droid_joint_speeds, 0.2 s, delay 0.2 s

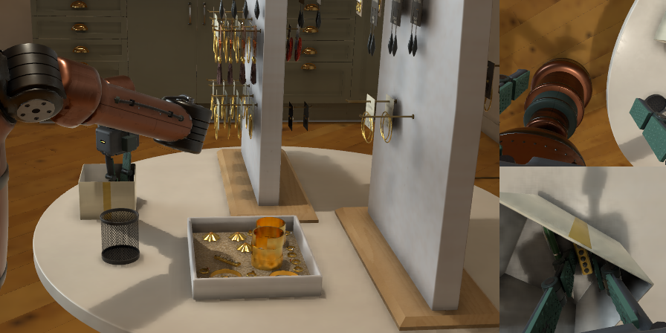R joints 48 54 -46 93 68 -90 -5, 627 -355 26, 0 0 -100, 71 -71 0, 24. L joints 81 22 -50 119 90 -115 110, 427 -70 270, 0 0 -100, 0 -100 0, 138. Torso joints 358. Camera -1222 -460 749, 94 -11 -33, -11 -99 3

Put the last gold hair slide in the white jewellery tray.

[0.00, 0.00, 0.00, -0.01, 0.01, 0.00, -0.01, 0.90, 0.00, 0.00, 0.00, 0.00, 0.00, 0.00, 0.00, 0.00, 0.000]
